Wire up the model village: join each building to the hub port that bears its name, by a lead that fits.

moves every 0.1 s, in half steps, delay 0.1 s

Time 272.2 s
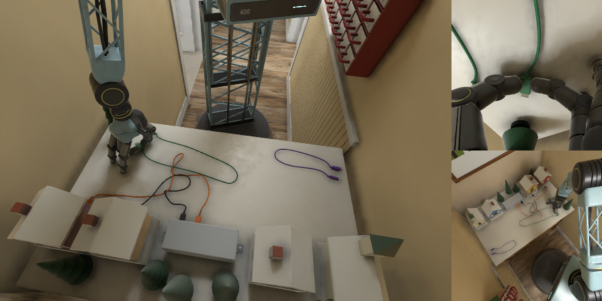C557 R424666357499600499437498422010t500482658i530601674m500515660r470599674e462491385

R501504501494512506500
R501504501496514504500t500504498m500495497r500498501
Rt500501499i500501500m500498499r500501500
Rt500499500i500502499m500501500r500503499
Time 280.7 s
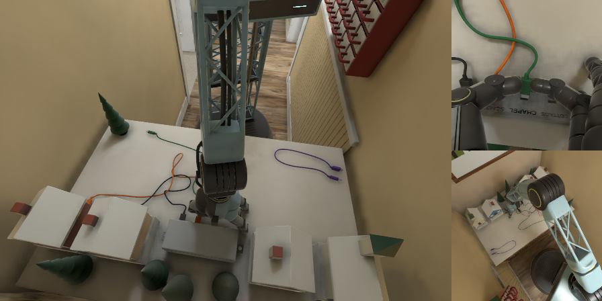C557 R496663293493600498599507488010t500482658i530594677m500515660r470594676e499500364

R501500496500500503500
R503502497
hold
hold
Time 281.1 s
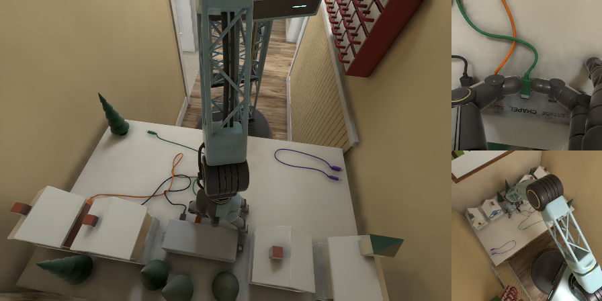C557 R496663292491600498599508488010t500482658i530595676m500515660r470594676e501501363

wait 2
R500502500
R499502499
hold
R500500497
R500500497
R500500497
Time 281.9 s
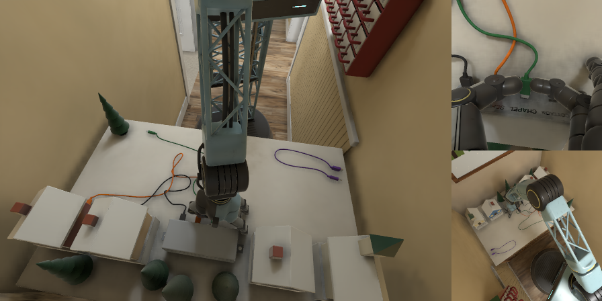C557 R496663292492600498599508488010t500482658i530595676m500515660r470594676e500501363

R500500497
R500500497
R501500496
hold
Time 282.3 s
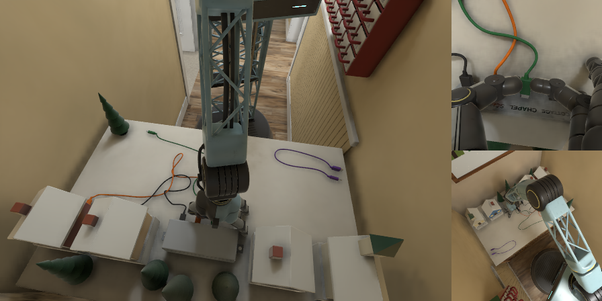C557 R496663291491600498599508488010t500482658i530595676m500515660r470594676e501501363

R500500497
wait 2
R503498509499500496500
R510494518497500491500
R519496529497500489500
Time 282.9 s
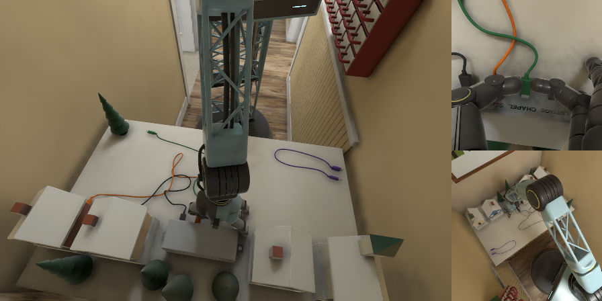C557 R496662291492600497599507488010t500482658i530595676m500515660r470594676e500501363

R527500530497500486500
R531512529499500482500
R527520524499500482500
R521520519500500486500
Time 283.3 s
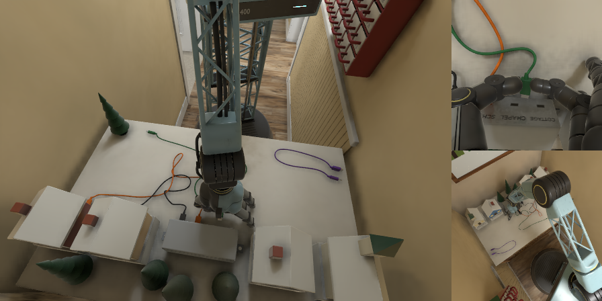C557 R501663297502600496599498488010t500482658i530594677m500515660r470594676e493498366

R515514513499500490500
hold
R500504503i500501500r500501500
Rt500508496i500508496m500487493r500508497
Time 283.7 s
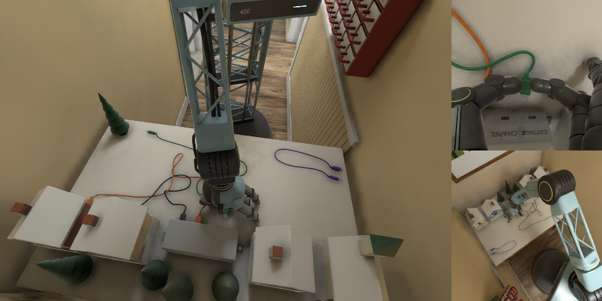C557 R505666300509599495599491488010t500482658i530594677m500515660r470594676e487501367

Rt500503498i500517491m500496497r500521489
Rt500499500i500524485m500502499r500521487
Rt500498500i500520486m500503500r500521485
Rm500503500
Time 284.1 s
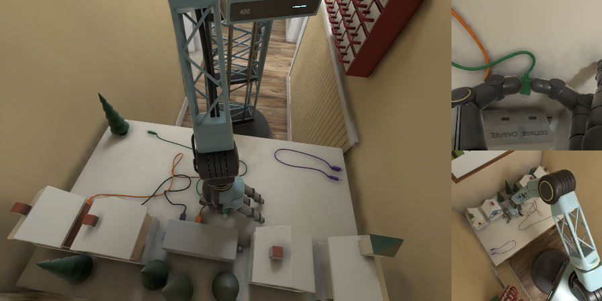C557 R505666300509599495599490488010t500482658i530611668m500515660r470612667e487501367

Ri500505495
R501502501494500503500i500505496
R501502501489502506500
R501500504486502505500
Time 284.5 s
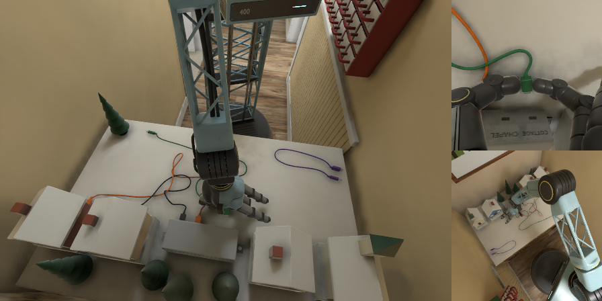C557 R505666300509599494599491488014t500480658i530619662m500518660r470625657e488500367

R500498503487502504500i500504496
R497500503491500503500
R501500501i500503497
Ri500505496
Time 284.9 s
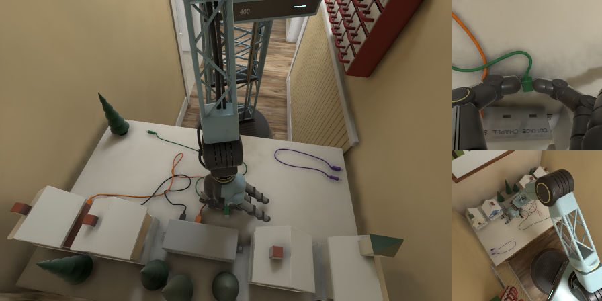C557 R505666300506599485599492488015t500480658i530622660m500518660r470625657e492497367

hold
Ri500503497
hold
hold
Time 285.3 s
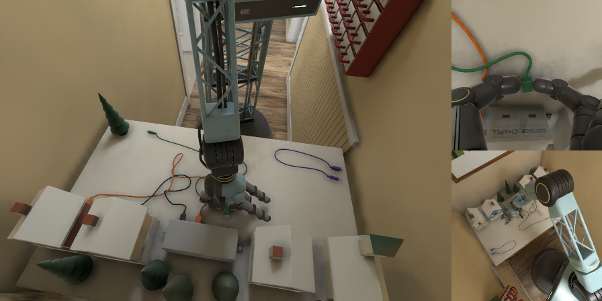C557 R505666301506599485599493488015t500480658i530625656m500518660r470625657e493497367

R500500500507492501500
R500500500513484504500
R499500499517478506500
R501498499517478506500
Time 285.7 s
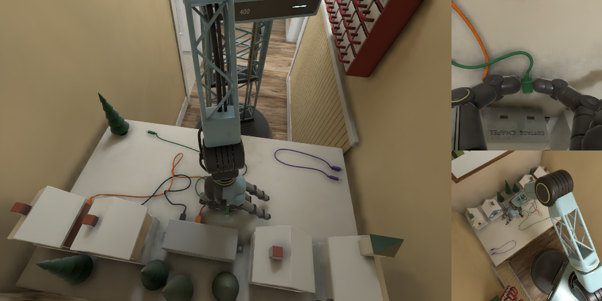C557 R505667301505599491600495495015t500480658i530625656m500518660r470625657e492498367

R501498499514482506500
R501498499510488504500
R501500499507494501500
hold
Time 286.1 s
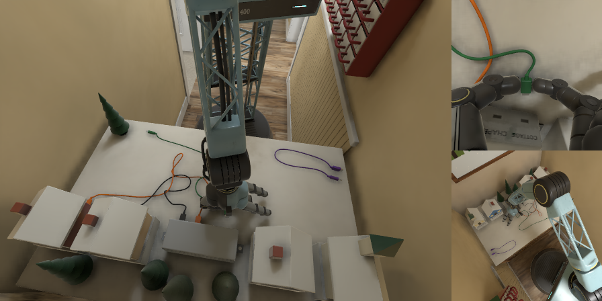C557 R505666301502600500600498506015t500480658i530625656m500518660r470625657e493501365

hold
hold
hold
hold
Rt500504500m500497500
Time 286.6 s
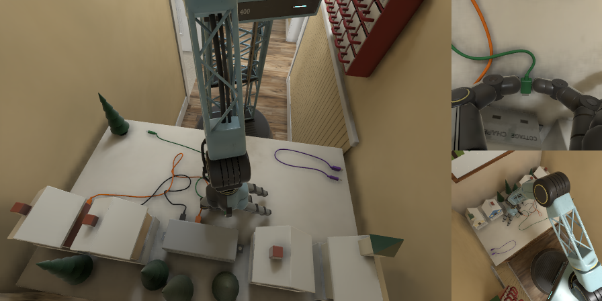C557 R505666301502600501600498507015t500480658i530625656m500518660r470625657e492502365

Rt500505500m500495500
Rt500505500m500495500
Rt500499500i500499501m500499500
Rt500502498i500496503m500495497r500498501
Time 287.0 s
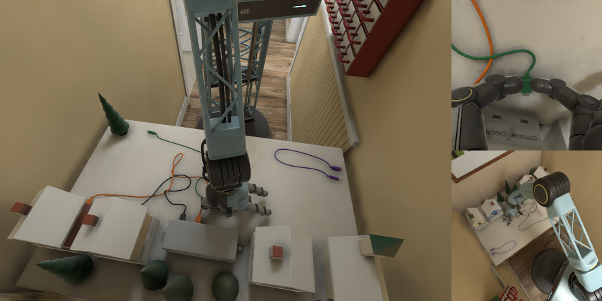C557 R505666301502600501600498507009t500483659i530625656m500515661r470625657e492502365

Rt500503497i500493506m500494496r500496503
Rt500505497i500493506m500493496r500495504
Ri500494505m500492496r500493506
Rt500506497i500493505m500491496r500493506
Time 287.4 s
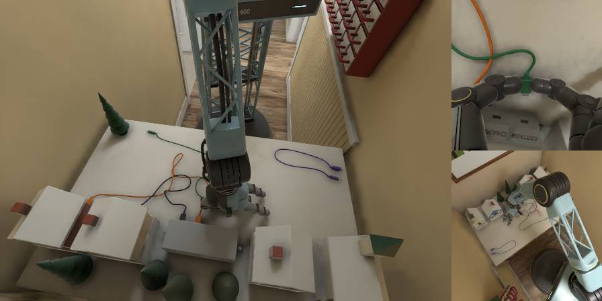C557 R505666301502600501600498507010t500482658i530618662m500515660r470620661e492502365

Ri500494504r500492506
R499498501499500501500t500507496i500494504m500490495r500495503
R500494500i500495503m500489494r500497502
R499490501493504501500t500508496i500495503m500488494r500496503
